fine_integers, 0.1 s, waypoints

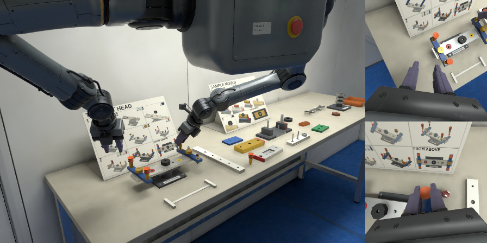R 481 -34 115, 53 26 -81, 46 -89 1, 22. L 308 296 226, 47 -21 -86, -42 -91 0, 34. Base. Camera -585 478 618, 85 -42 -33, -45 -89 -3
48127,-3380,11511,-27840,-6762,-9108,2244,30804,29650,22567,28549,-6246,7897,3441,0,0,0

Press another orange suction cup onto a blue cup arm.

48151,-3417,10741,-27823,-6549,-9075,67,30817,29639,22649,28604,-6113,7903,3442,-4,-10,-1
